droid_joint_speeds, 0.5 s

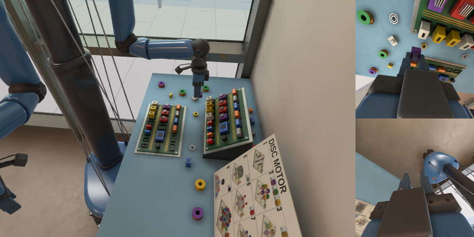R joints 40 -5 116 0 -112 50, 323 -419 189, 0 0 -100, -100 1 0, 30. L joints 29 -12 111 -1 -99 12, 327 355 122, -1 1 -100, 66 -75 -1, 23. Torso joints 830. Base. Camera 817 -278 761, -49 50 -72, 72 70 0

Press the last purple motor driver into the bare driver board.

[0.00, 0.00, 0.00, 0.00, 0.00, 0.00, 0.68, -0.64, -0.07, -0.04, 0.00, 0.09, 0.57, 1.00, 0.000, 0.000, 0.000, 0.000]
